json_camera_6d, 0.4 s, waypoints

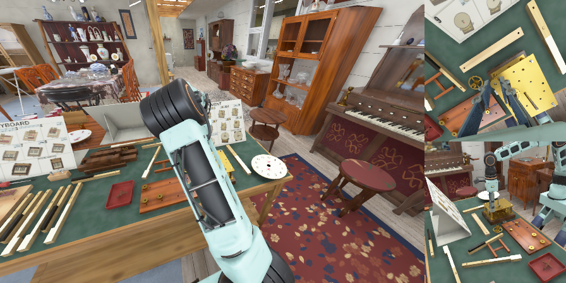R -52 56 758, 0 81 58, 100 -1 2, 25. Base. Camera 603, 0 -81 -58
{"arm": {"position": [-0.052, 0.056, 0.758], "rotation": [-0.021, -0.582, 0.813, 1.000, -0.013, 0.017], "gripper": 0.025}, "base": [0.000, 0.000, 0.000]}

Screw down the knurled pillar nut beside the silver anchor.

{"arm": {"position": [-0.052, 0.055, 0.758], "rotation": [-0.013, -0.582, 0.813, 1.000, -0.008, 0.011], "gripper": 0.039}, "base": [0.000, 0.000, 0.000]}
